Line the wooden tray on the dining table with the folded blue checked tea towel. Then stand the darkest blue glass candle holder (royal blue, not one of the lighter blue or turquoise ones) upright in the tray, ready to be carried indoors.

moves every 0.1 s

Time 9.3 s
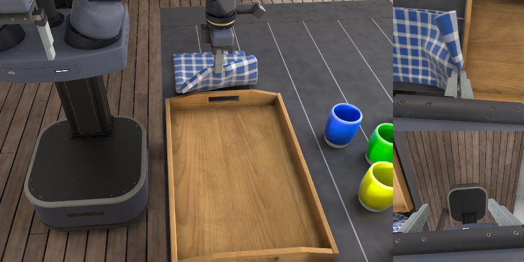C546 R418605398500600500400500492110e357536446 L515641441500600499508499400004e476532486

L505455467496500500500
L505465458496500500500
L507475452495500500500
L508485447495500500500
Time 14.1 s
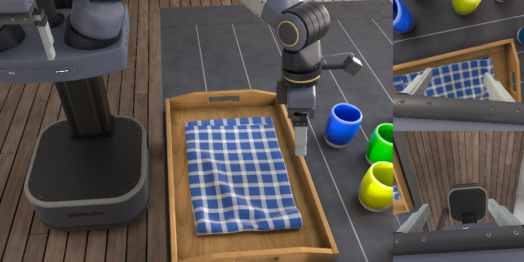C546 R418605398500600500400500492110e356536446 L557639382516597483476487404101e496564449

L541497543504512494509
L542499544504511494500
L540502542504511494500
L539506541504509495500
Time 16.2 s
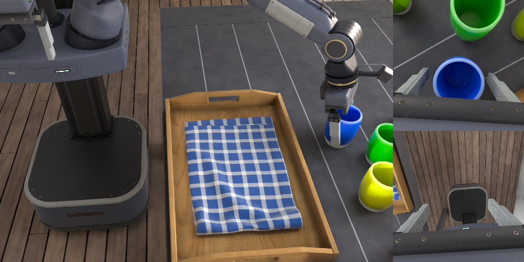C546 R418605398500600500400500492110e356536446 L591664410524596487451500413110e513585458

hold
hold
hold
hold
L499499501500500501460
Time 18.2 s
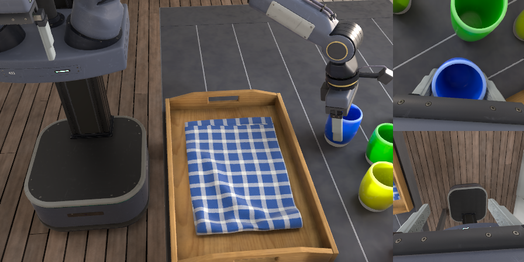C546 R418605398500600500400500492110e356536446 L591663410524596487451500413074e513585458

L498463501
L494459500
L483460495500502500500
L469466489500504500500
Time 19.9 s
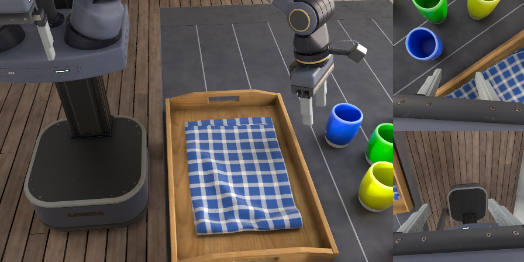C546 R418605398500600500400500492110e356536446 L569643402523596485443500418070e500559460

L534499521499495500539
L533499521499495500500
L529499519500495500518
L525499516500495499500
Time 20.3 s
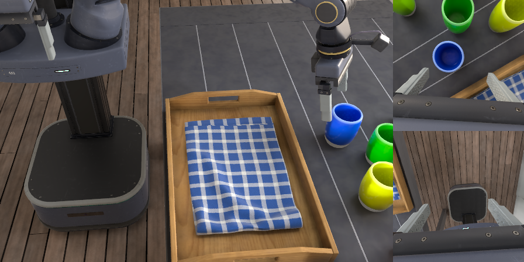C546 R418605398500600500400500492110e356536446 L581644409523596486448500414110e505565462

L520499513
L511499508500498500500
L503499503500499500500
hold
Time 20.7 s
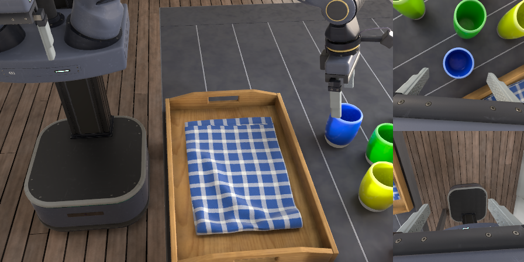C546 R418605398500600500400500492110e356536446 L586644413524596487451500413110e508569462

hold
L501508499
L504519498
L506528497
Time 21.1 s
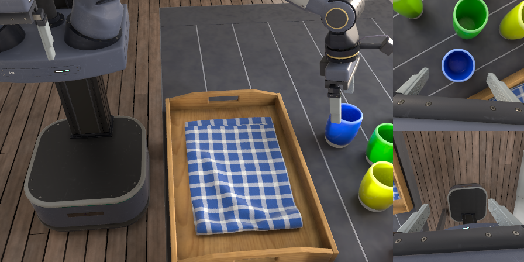C546 R418605398500600500400500492110e356536446 L587648412524596487451500413110e509572461

L508530496
L507530497
L506527497
L504521498
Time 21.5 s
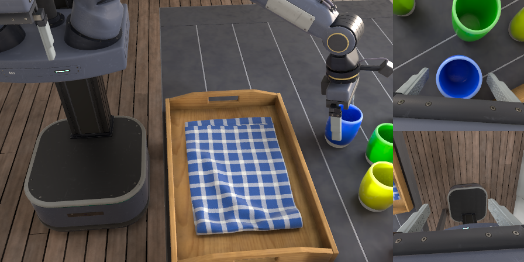C546 R418605398500600500400500492110e356536446 L591661410524596487451500413110e512582458

L503516498
L502508500
hold
L499498501
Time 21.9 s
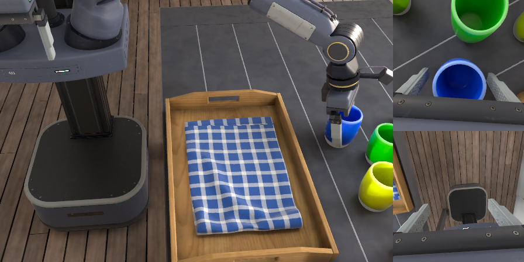C546 R418605398500600500400500492110e356536446 L592665410524596487451500413110e513586457

hold
hold
hold
L499498501500500499460
L499498501500500499460
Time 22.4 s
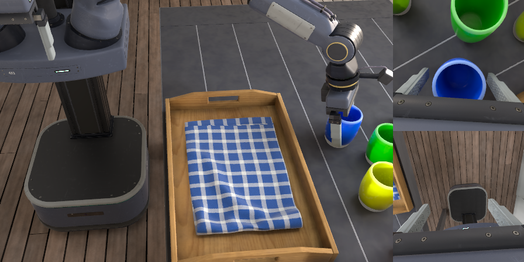C546 R418605398500600500400500492110e356536446 L592665410524596487451500413110e513586457

L499499501500500500460
L499499501
L499499501500500500460
L499498501500500500473
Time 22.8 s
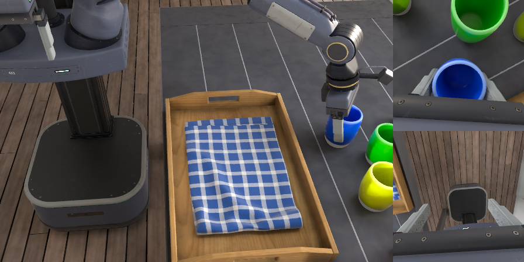C546 R418605398500600500400500492110e356536446 L592665410524596487451500413074e513586457

hold
hold
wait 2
L499488501
L498477501499500500500
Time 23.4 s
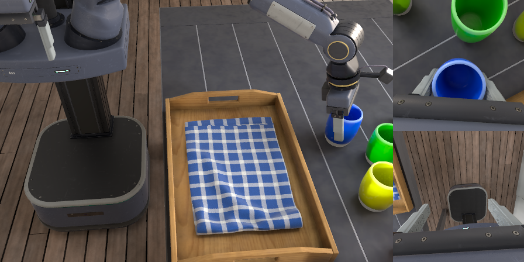C546 R418605398500600500400500492110e356536446 L592663410524596487451500413074e513586457

L498463500
L493458499
L482458494500502499500
L469464489500504500500
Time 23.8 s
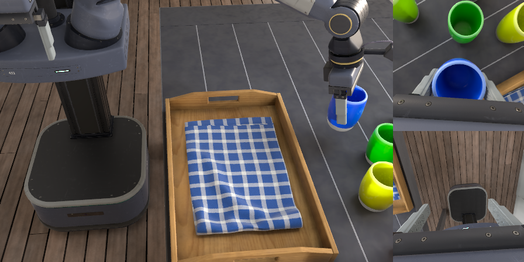C546 R418605398500600500400500492110e356536446 L589649409524596486451500413074e509575459

L457477485500506500500
L450489483500507500500
L446497482500507500500
L447498481500507500500
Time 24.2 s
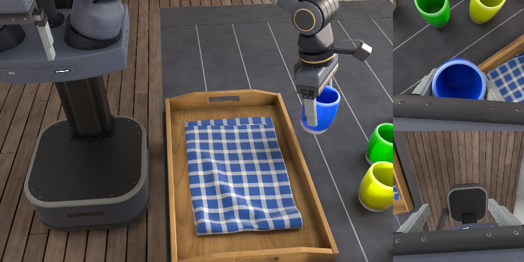C546 R418605398500600500400500492110e356536446 L570643401523596484443500418074e500560459

L448498481500507500500
L447498481500507501500
L446499481500507501500
L448501481500507500500
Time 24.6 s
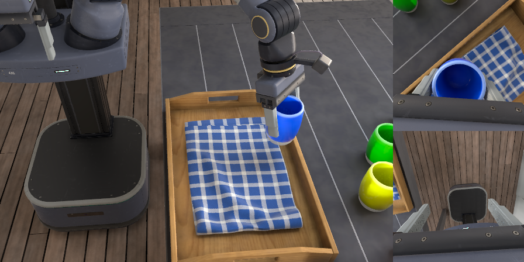C546 R418605398500600500400500492110e356536446 L549643393521596481435500424074e492552458

L452511483500506500500
L459520485500505500500
L469528490e498507487
L480528494
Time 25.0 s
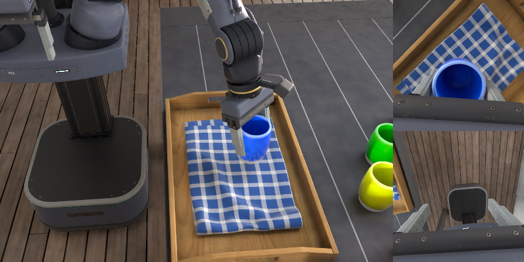C546 R418605397500600500400500492110e356536446 L532653386520596480430500429074e488551454

L489525497
L492519498
L495509500
L498501501
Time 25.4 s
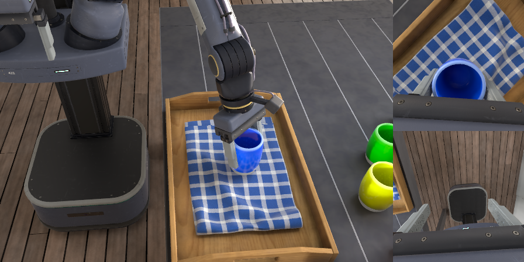C546 R418605398500600500400500492110e356536446 L529660385520596480430500429074e488554451

L499498501
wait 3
L499499501
L499501501
L499503501
L499504501
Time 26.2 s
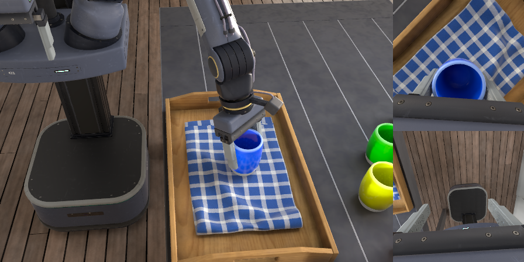C546 R418605398500600500400500492110e356536446 L529661385520596480430500429074e488555450

L499504501
L499498501
hold
hold
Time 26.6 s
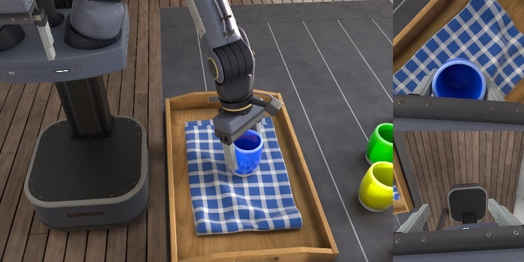C546 R418605398500600500400500492110e357536446 L529661385520596480430500429074e488555450

hold
hold
hold
L499499501500500500530
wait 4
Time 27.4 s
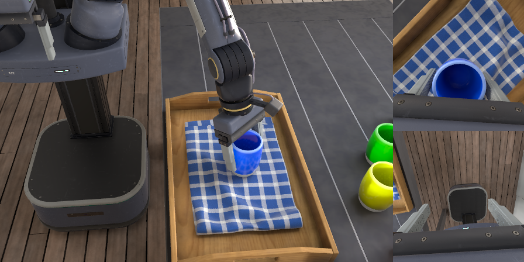C546 R418605398500600500400500492110e356536446 L529662385520596480430500429091e488555450

hold
hold
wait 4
L498491502
L496481504
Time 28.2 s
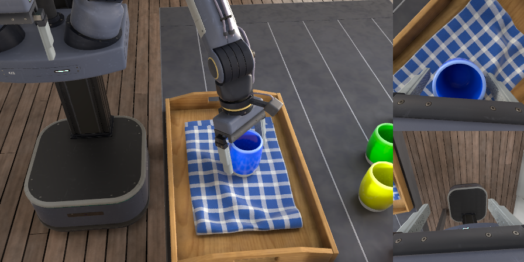C546 R418605398500600500400500492110e356536446 L529661385520596480430500429104e488554450

L493470507
L491463509
L489457513
L485454517
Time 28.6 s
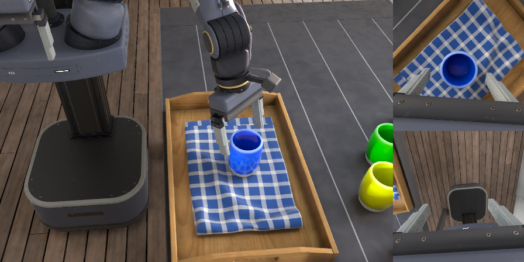C546 R418605398500600500400500492110e356536446 L527649387520596480430500429104e484546458

L482458522
L481464523
L482472522
L485477519
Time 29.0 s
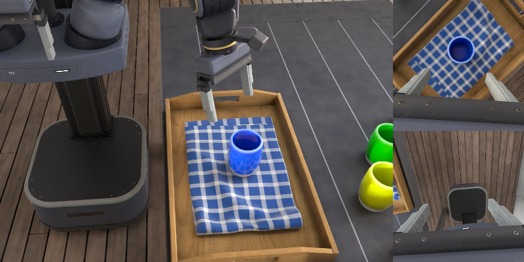C546 R418605398500600500400500492110e357536446 L519632397520596480430500429104e478537470

L489486513
hold
hold
hold
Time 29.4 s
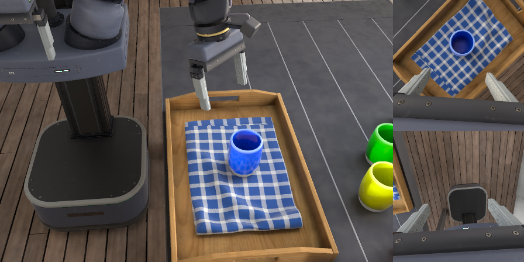C546 R418605398500600500400500492110e357536446 L517629400520596480430500429104e476535474

L499498501
hold
hold
hold
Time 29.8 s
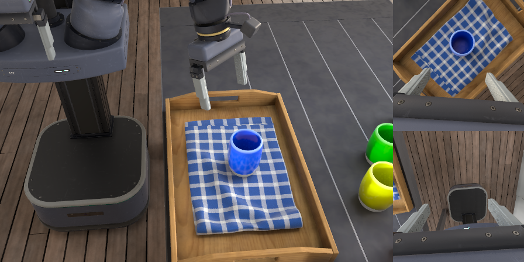C546 R418605398500600500400500492110e357536446 L517629400520596480430500429104e476535474

hold
hold
hold
hold
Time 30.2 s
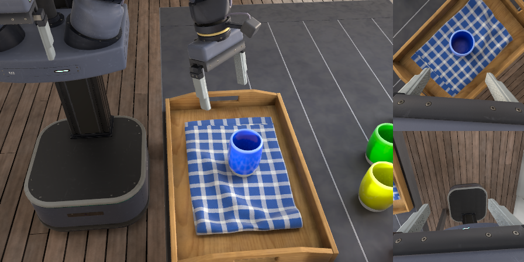C546 R418605398500600500400500492110e357536446 L517629400520596480430500429104e476535474

hold
hold
hold
hold
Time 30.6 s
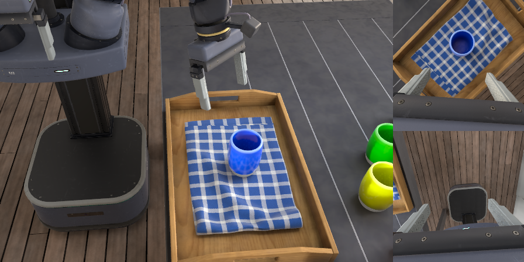C546 R418605398500600500400500492110e357536446 L517629400520596480430500429104e476535474

done
